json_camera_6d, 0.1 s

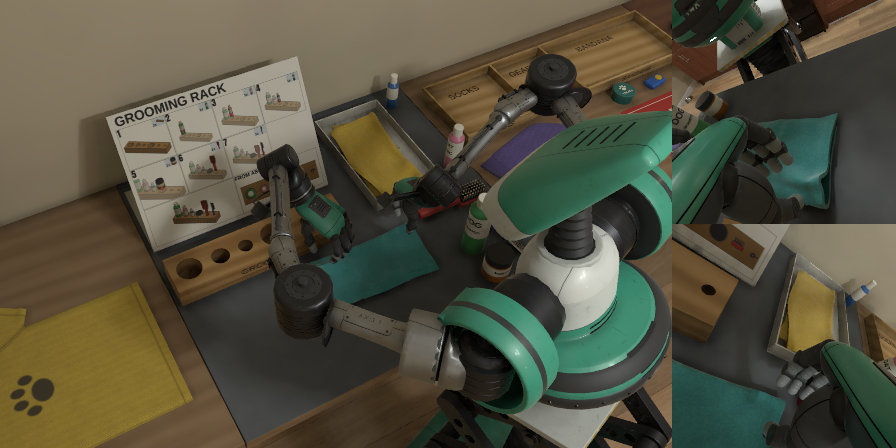R 146 -10 1582, -1 67 74, -30 -71 64, 38, tips 14 20 124, 21 73 125, 4 74 125, -13 74 122, -28 76 109. L -25 57 1521, 0 64 76, -89 -36 30, 31, tips 15 -24 124, 21 -70 125, 4 -70 125, -13 -71 122, -28 -72 110. Base. Camera 1272, 3 -63 -77
{"right": {"position": [0.146, -0.010, 1.582], "rotation": [-0.954, 0.216, -0.208, -0.300, -0.707, 0.640], "gripper": 0.038, "thumb": [0.014, 0.020, 0.124], "index": [0.021, 0.073, 0.125], "middle": [0.004, 0.074, 0.125], "ring": [-0.013, 0.074, 0.122], "little": [-0.028, 0.076, 0.109]}, "left": {"position": [-0.025, 0.057, 1.521], "rotation": [-0.462, 0.678, -0.572, -0.887, -0.355, 0.296], "gripper": 0.031, "thumb": [0.015, -0.024, 0.124], "index": [0.021, -0.070, 0.125], "middle": [0.004, -0.070, 0.125], "ring": [-0.013, -0.071, 0.122], "little": [-0.028, -0.072, 0.110]}, "base": [0.000, 0.000, 0.000]}

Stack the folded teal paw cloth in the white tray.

{"right": {"position": [0.145, 0.002, 1.596], "rotation": [-0.954, 0.215, -0.209, -0.300, -0.708, 0.640], "gripper": 0.038, "thumb": [0.015, 0.021, 0.124], "index": [0.021, 0.073, 0.125], "middle": [0.004, 0.074, 0.125], "ring": [-0.013, 0.074, 0.122], "little": [-0.028, 0.076, 0.109]}, "left": {"position": [-0.025, 0.068, 1.534], "rotation": [-0.463, 0.678, -0.571, -0.886, -0.357, 0.295], "gripper": 0.031, "thumb": [0.015, -0.024, 0.124], "index": [0.021, -0.069, 0.125], "middle": [0.004, -0.069, 0.125], "ring": [-0.013, -0.071, 0.122], "little": [-0.028, -0.073, 0.110]}, "base": [0.000, 0.000, 0.000]}
